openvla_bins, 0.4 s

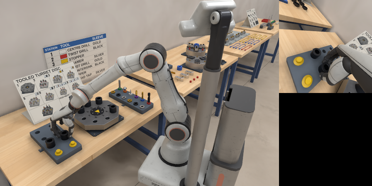R -415 228 1194, 0 87 50, -98 -10 18, 36, tips 21 38 176, 34 96 178, 8 96 177, -14 57 86, -30 56 78. Base. Camera 855, 1 -87 -50

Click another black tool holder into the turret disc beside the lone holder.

129 102 115 128 128 128 41 128 128 128 128 128 128 128 128 128 127 129 124 127 129 125 128 128 128
